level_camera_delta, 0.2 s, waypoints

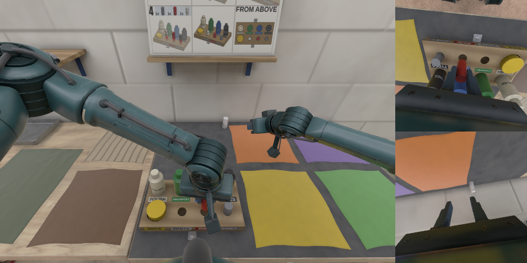R 217 375 493, -11 64 76, -99 0 -14, 42. L 22 425 235, 3 98 20, -99 0 14, 23. Base. Head 0 39. Camera 1364, 0 63 78, 100 0 0

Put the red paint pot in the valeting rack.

R500500500 L499515500500500500477 B500500500
